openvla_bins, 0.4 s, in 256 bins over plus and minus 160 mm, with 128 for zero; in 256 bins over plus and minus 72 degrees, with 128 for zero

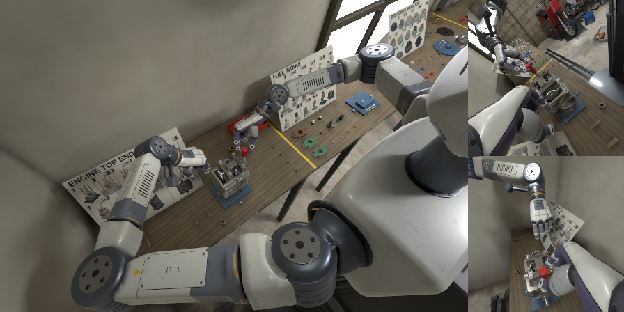R 38 -23 834, -2 94 34, -100 -1 -1, 7, tips 15 31 124, 15 62 125, 7 44 64, -10 42 58, -21 41 53. L -126 63 816, 0 54 84, -89 39 -25, 13, tips 16 -26 124, 21 -67 126, 6 -43 74, -9 -40 66, -22 -40 60. Base. Camera 950, 0 -54 -84

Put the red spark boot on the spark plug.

128 130 131 128 128 128 0 128 128 128 128 128 128 128 128 128 128 128 128 128 128 128 128 128 128 128 128 128 35 128 128 128 128 128 128 128 128 128 128 128 128 128 128 128 128 128 128
